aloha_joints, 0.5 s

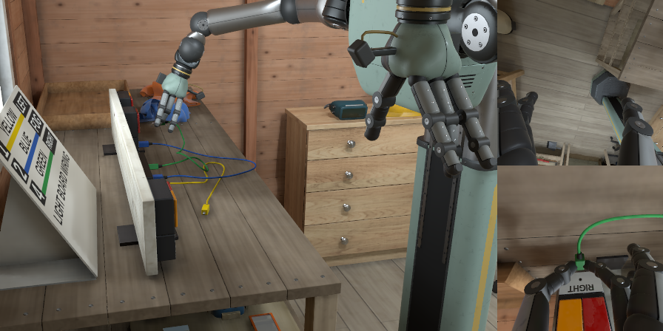R joints 110 103 -120 86 -54 2 -9, 426 -696 63, 44 -3 -90, 12 99 2, 7, tips 0 -13 144, 23 78 145, 0 12 146, -23 84 143. L joints -7 146 -5 108 -53 47 -145, 435 467 326, 0 0 -100, 0 -100 0, 126, tips 0 76 145, 23 -101 130, 0 -74 147, -23 -101 130. Torso joints 730. Base. Camera 889 1013 541, -38 -86 -34, -92 40 1
[-0.115, 2.540, -0.088, 1.886, -0.930, 0.816, -2.527, 1.00, 0.000, 0.076, 0.145, 0.023, -0.101, 0.130, 0.000, -0.074, 0.147, -0.023, -0.101, 0.130, 1.924, 1.792, -2.086, 1.502, -0.943, 0.033, -0.161, 0.06, 0.000, -0.013, 0.144, 0.023, 0.078, 0.145, 0.000, 0.012, 0.146, -0.023, 0.084, 0.143, 0.730, 0.000, 0.000, 0.000]

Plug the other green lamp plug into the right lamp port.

[-0.112, 2.539, -0.089, 1.888, -0.930, 0.815, -2.528, 1.00, 0.000, 0.076, 0.145, 0.023, -0.103, 0.129, 0.000, -0.074, 0.147, -0.023, -0.103, 0.129, 1.897, 1.696, -2.149, 1.415, -0.856, 0.084, -0.129, 0.00, 0.000, 0.008, 0.134, 0.023, 0.078, 0.145, 0.000, -0.021, 0.126, -0.023, 0.089, 0.140, 0.730, 0.000, 0.000, 0.000]
